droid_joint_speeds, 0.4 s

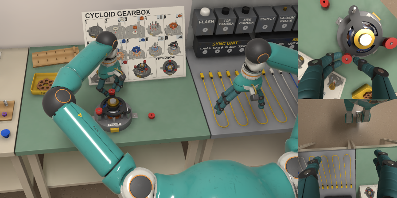R joints 139 66 -47 117 131 -115 7, 346 -136 205, 0 0 -100, 0 100 0, 126, tips 0 -75 146, 12 74 147, -12 74 147. L joints 154 76 -111 85 -63 87 160, 579 279 92, 2 -3 -100, -58 81 -4, 26, tips 0 22 145, 12 -21 147, -12 -21 146. Torso joints 279. Base. Camera -420 301 1081, 68 -12 -72, -13 -99 4

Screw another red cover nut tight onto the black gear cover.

[0.00, 0.00, 0.00, 0.00, 0.00, 0.00, 0.00, 0.00, 0.000, 0.000, 0.000, 0.000, 0.000, 0.000, 0.000, 0.000, 0.000, -0.01, 0.00, 0.02, 0.00, -0.01, 0.00, -0.10, 0.86, 0.000, -0.010, 0.000, 0.000, 0.013, 0.000, 0.000, 0.011, 0.000, 0.000, 0.000, 0.000, 0.000]
